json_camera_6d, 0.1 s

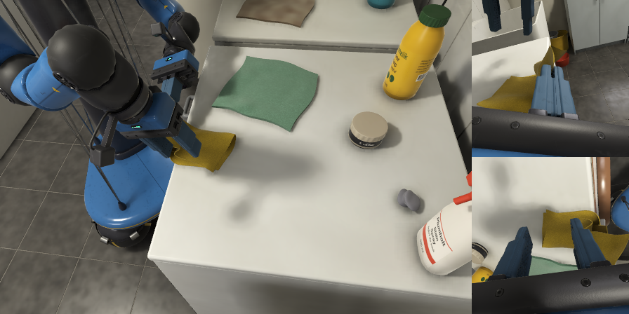R -98 -16 568, 39 47 79, -90 2 43, 50. L -143 -107 679, -8 90 -43, -87 14 47, 2. Camera 554, -5 -57 -82
{"right": {"position": [-0.098, -0.016, 0.568], "rotation": [-0.187, 0.884, -0.428, -0.902, 0.018, 0.432], "gripper": 0.050}, "left": {"position": [-0.143, -0.107, 0.679], "rotation": [-0.485, -0.410, -0.772, -0.870, 0.142, 0.471], "gripper": 0.002}}

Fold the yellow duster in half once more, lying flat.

{"right": {"position": [-0.098, -0.016, 0.568], "rotation": [-0.187, 0.884, -0.428, -0.902, 0.018, 0.432], "gripper": 0.050}, "left": {"position": [-0.140, -0.107, 0.678], "rotation": [-0.511, -0.454, -0.730, -0.827, 0.025, 0.562], "gripper": 0.000}}
